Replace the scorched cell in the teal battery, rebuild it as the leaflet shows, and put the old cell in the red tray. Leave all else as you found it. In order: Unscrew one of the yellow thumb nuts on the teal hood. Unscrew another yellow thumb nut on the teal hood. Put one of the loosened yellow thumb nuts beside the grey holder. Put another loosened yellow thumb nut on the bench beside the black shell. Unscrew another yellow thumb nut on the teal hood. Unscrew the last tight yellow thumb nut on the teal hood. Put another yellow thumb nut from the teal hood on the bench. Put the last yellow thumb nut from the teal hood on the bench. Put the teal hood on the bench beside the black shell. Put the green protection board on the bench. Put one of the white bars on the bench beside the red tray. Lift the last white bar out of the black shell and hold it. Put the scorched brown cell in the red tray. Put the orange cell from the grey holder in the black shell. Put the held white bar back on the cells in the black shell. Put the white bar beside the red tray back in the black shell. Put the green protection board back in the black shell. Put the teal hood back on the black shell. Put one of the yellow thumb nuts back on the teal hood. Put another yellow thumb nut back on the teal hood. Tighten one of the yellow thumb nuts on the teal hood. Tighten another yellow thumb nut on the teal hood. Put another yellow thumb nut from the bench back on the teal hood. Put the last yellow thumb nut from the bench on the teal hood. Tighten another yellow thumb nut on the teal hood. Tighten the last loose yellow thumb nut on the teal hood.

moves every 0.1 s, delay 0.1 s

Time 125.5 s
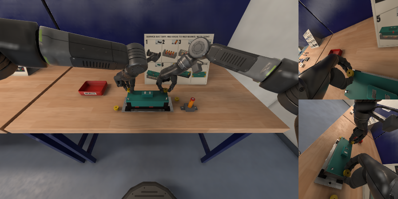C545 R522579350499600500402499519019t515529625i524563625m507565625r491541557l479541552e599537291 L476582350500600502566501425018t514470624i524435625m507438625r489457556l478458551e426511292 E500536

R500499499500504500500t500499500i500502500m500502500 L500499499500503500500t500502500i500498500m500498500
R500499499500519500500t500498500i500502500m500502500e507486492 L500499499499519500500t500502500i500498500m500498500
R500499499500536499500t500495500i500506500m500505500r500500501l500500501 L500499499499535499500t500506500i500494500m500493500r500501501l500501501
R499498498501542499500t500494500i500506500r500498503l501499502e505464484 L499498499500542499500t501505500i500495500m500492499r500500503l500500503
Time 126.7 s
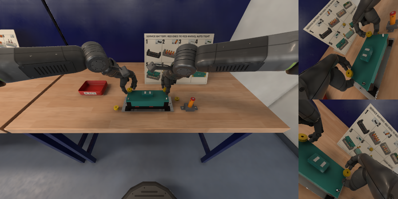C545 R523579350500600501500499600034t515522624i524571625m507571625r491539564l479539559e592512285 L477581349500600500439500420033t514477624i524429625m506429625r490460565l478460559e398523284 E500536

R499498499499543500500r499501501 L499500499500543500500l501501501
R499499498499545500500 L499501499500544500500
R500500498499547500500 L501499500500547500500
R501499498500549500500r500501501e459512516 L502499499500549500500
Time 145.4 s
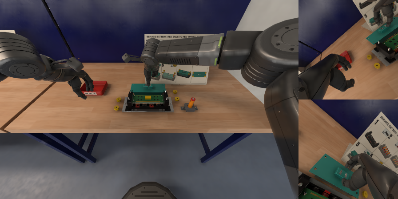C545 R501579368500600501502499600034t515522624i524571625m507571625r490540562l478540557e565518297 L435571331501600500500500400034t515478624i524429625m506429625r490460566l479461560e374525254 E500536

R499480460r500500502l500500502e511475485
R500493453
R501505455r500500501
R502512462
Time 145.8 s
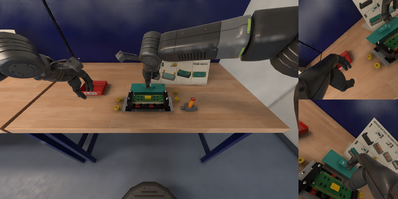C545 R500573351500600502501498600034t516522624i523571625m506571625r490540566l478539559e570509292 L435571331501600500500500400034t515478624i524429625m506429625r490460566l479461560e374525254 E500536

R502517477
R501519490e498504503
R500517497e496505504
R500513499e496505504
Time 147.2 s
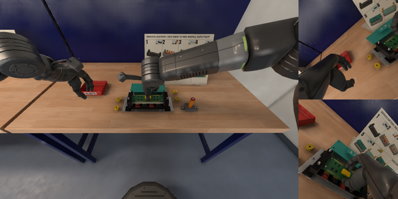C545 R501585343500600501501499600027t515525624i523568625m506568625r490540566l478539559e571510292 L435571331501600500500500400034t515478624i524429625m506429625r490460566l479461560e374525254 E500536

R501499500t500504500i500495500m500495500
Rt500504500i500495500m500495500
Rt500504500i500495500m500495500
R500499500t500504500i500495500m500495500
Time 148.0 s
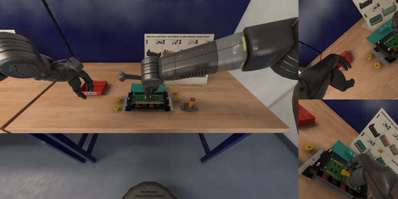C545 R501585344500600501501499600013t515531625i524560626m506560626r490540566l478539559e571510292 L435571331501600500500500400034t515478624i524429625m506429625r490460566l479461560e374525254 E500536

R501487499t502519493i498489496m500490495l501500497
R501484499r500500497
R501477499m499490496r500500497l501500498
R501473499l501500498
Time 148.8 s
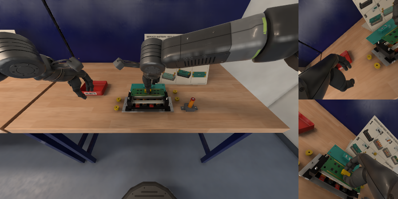C545 R501574344500600501501499600011t515533624i523559625m506559625r490540560l479540554e572506289 L435571331501600500500500400034t515478624i524429625m506429625r490460566l479461560e374525254 E500536

R504499500r500501498l500501498 L503499499t500498500i499502500m500502500
R517499503e512499496 L516500500t500496500i499504500m500504500
R533499507e525500493 L531501501
R546499510r500501499l500501499e536504491 L544501502t500496500i500504500m500504500
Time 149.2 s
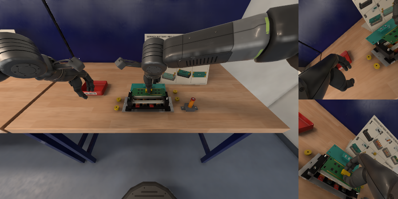C545 R504574344500600501501499600011t515533624i523559625m506559625r490541558l478540552e575506289 L437571332501600500500500400031t515476624i524431625m506430625r490460566l479461560e376524255 E500536

R552500513e539508490 L549500504t500501500i500499500m500499500
R553501512e539509488 L550501505t501495499i500502499m500502499l500500499
R552499511r500501499l500501499e538508485 L550501506t500499500i500501500m500501500l501500500
R550498510 L550501505t500496500m500502500
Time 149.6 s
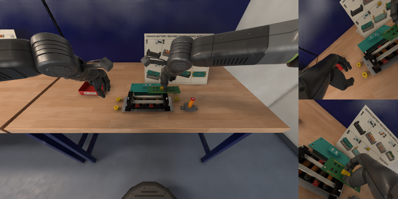C545 R523575349500600501501499600011t515533624i523559625m506559625r490542557l478541551e590509284 L456572333501600500500500400026t515474624i523433625m506433625r490460566l479461560e387515268 E500536

R550499510 L551502504t501490498i500504500m500505499r500500498l500500498
R550499510 L551501503t500500501i500500501m500501501r500500501l499500500e543489527
R551500510501500500500 L550502503t500497500i500502500m500502500r499500500l499500500e545488523
R552498510 L550502503t499506501i500498500m500498501r500500501l500500501
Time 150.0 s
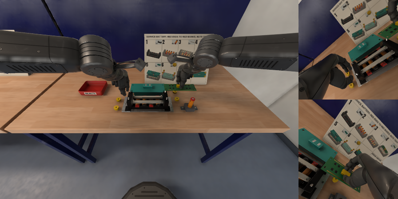C545 R544575354500600501501499600011t515533624i523559625m506559625r490542556l478542551e604514277 L477573336501600500500500400014t516466623i523436625m506437624r490460565l479461558e404509280 E500536

R551499511e523512484 L547505504i500499500
R547506512e517512489 L539515504
R538515511e514516494 L527525504
R522529506e512524500 L513527501
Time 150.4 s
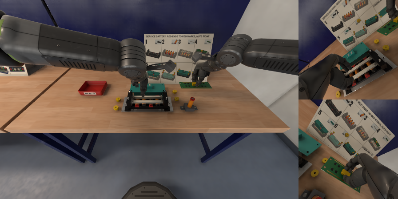C545 R566576359499600502501498600011t515533624i523559625m506559625r490542556l478542551e614519271 L496577337501600500500500400022t515471624i523435625m506435625r490460566l478461559e422508289 E500536

R506538502e507526506 L503522499
R499536499e503519506 L498516498
R499528499e501513505 L497513498
R500519499e501507502 L499511499
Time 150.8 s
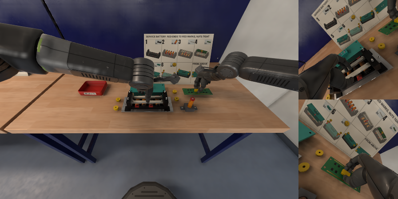C545 R572590361499600501501499600011t515533624i523559625m506559625r490542556l478542551e617528272 L500587338501600500500500400022t515472624i524435625m506435625r490460566l478461559e426512292 E500536

R499511499 L500509500
L500506500
R499500499
hold
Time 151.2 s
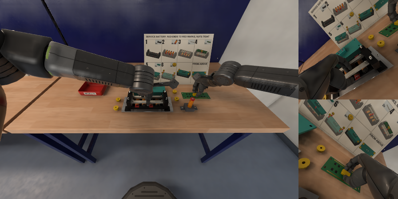C545 R572596361499600502501498600011t515533624i523559625m506559625r490542556l478542551e617530273 L500591338501600500500500400022t515472624i524435625m506436625r490460566l478461559e427514294 E500536

hold
R499498499500499500500 Lm500498501
Rt501514495i499492497m500493497 Lt500498501i500503500m500502501
Rt500505499i500497499m500498499 Lt500496500i500505500m500504500
R499499499t500499500i500501500m500501500 L498500498t500495500i500505500m500505500
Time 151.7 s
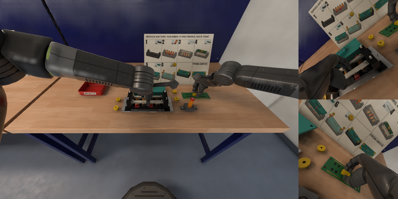C545 R572596361499600502500498600011t515533624i523559625m506559625r490542556l478542551e618531273 L500591338501600501500501400021t515472624i523435625m506436625r490460566l478461559e427514294 E500536

Rt500499500i500502500m500501500 Lt500495500i500505500m500505500
Rt500499500i500502500m500502500 Lt500496500i500506500m500501500
R499499499t500498500i500503500m500502500 Lt500496500i500501500m500500499
R498498499t500495500i500506500m500507500r500499501l500499501 Lt500495500i500500499m500499499
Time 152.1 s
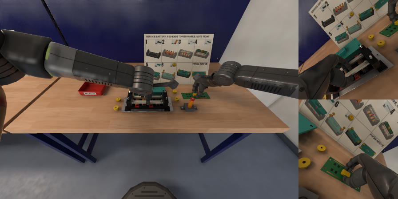C545 R572597361499600502500498600015t515531624i524561625m506561625r490542556l478542551e618531273 L500591338501600501500501400012t515466624i524440626m506439626r490460566l478461559e427514294 E500536

R498494499t500491500i500508500m500509500r500497503l501497503 L499497498
R499487499m500507500r500498506l501497504 L499493498t500497499i499506499m500502500
R499478499t500497500i500504500l501499505 L499490499t501492497i498511498m499507498r500500498l501500498
R500471498l500500504 L499488498t502485494i498513496m499510496r500500497
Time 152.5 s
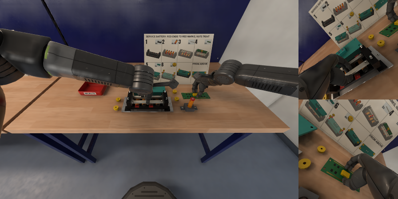C545 R572594361499600502500498600030t515523624i524568625m506569625r490540559l478539553e618530272 L500590338501600500500500400010t515463625i524439626m506438625r490460566l478461559e426513293 E500536

R500462495r500500502l500500502e500486493 L499482498t502483494i498513496m499509496l501499497
R500455490r500500502l500500502e500483491 L498476498r500500497
R496458478r500500502 L498472499t501483493i498511496m500507497r500500497l501500498
R492468466r500500502l500500502 L498476500t502483493l500500498
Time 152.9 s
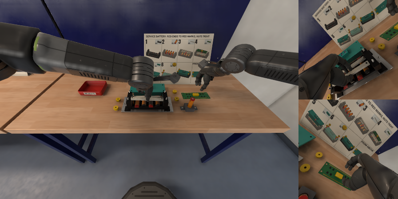C545 R572579359499600502500498600031t515523624i524570625m506570625r490540563l478539557e618524269 L500583337501600501500501400007t515463624i524442626m506441625r490460563l479460556e425510291 E500536

R490480458499501500500r500500502 L499484500r500500497l500500498
R489489454e512496477
R489495455l501500501 Lr500499497l500499498
R491496461r500500501
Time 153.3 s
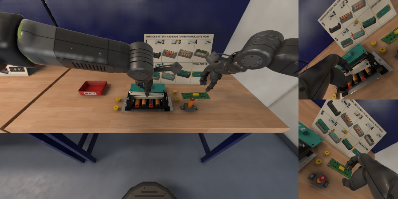C545 R569570343499600502501498600031t515523624i524570625m506570625r490540565l478539559e623522259 L500577338501600500500500400007t514463624i524442626m506441625r491460559l479460554e424508290 E500536

R494497476
Lr499499498l500499498
L499499500
hold
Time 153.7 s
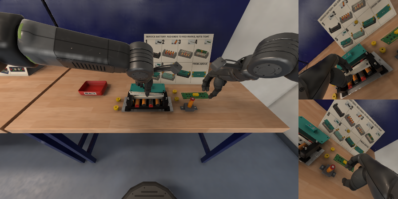C545 R566569332499600502501498600031t515523624i524570625m506570625r490540566l479539560e626523255 L500577338501600500500500400007t514463624i524442626m506441625r490459557l479459552e424509290 E500536

R499499499500500499500 Lr500498499
hold
L498499498
hold
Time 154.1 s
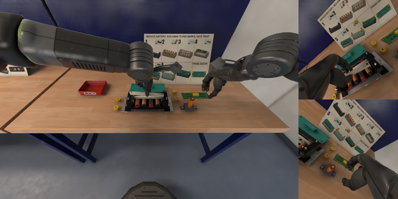C545 R566569332500600501501499600031t515523624i524570625m506570625r490540566l479539560e626523255 L500577338501600500500500400007t514463624i524442626m506441625r490457556l478458551e424509290 E500536

L498499499
R499499499
hold
hold
Rt500505500i500496500m500496500 L484499501e489498495
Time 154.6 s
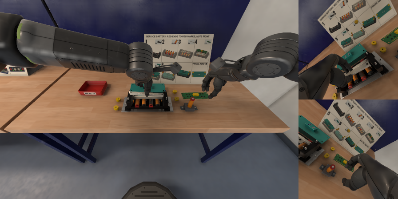C545 R566569332500600501501499600031t515523624i524570625m506570625r490540566l479539560e626523255 L499577338501600500500500400007t514463624i524442626m506441625r490457556l478458551e424509290 E500536

R497499499 L468499504500499500500
R484500503t500501500i500501500m500499500 L455498505
R469501507t501505499i500498500m500497499r500500499l500500499 L450498504500499499500
R457502509t500501500m500499500r499500500l500499500e474481529 L447498505e458508481
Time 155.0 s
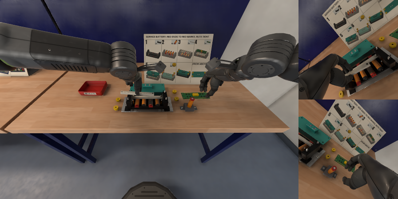C545 R562570334500600501501499600026t515527624i524568625m506567625r490540566l479539560e624522257 L486577340501600500501500400007t514463624i524442626m506441625r490457556l478458551e414509287 E500536

R452502508t501505499m500497499r500500499l500500499e468480532 L448499505500499499500e461509479
R450502508t501511497i499494498m500494498r500500497l500500498e464482532 L449499504e462511478
R450501508t500499500i500499500m500500501r500500501l500500501e462485532 L447498503501499500500e462514475
R450501509t499496501i500501500m500502501r500500501l500500501e460488530 L447498503e465515475
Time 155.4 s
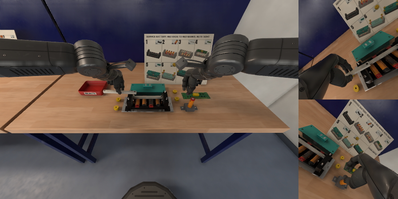C545 R543571338500600501501499600013t516535622i523563624m506562624r490540564l479539558e612514270 L464577342503600501502500400007t514463624i524442626m506441625r490457556l478458551e397513278 E500536

R450501510e457490529 L447499505500499500500e468516475
R451500510e457493526 L449499507e473516477
R451498510e456495523 L450500509500499500500e477516479
R452500511e455498521 L455508507t504483494e480518481
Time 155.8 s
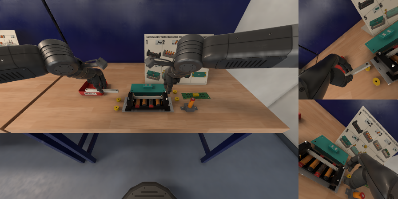C545 R522572342501600501501499600022t515529624i524565625m506565625r490540566l479539560e594509282 L442577345503600501503501400007t514463624i524442626m506441625r490457556l478458551e384520267 E500536

R453504511e455501519 L461520504501499500500e483519485
R462515508e462507518 L477533501501499500500e490518493
R472525506e472512515 L493540499500499500500e493519501
R486527503e483513512 L501536498500499500500e497521505
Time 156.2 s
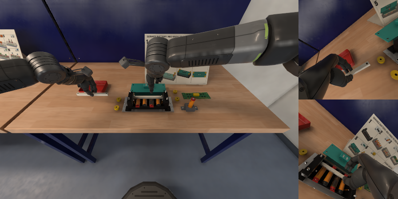C545 R504576347501600501501499600022t515528624i524565625m506565625r490540566l479539560e576509290 L429588347503600501505501400007t515463624i524442626m506441625r490457556l478458551e377528261 E500536

R496522501e492511508 L502526498
R501515500e497508505 L501516498501499500500
R502513499e498507504 L501510498
R501511499
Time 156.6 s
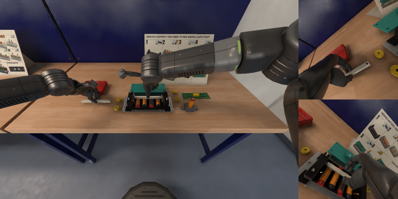C545 R501585348500600501501499600022t515528624i524565625m506565625r490540566l479539560e571514294 L429599347504600502506502400007t515463624i524442626m506441625r490457556l478458551e376534263 E500536

R501511499
R501507499 L501499500
hold
L501499499
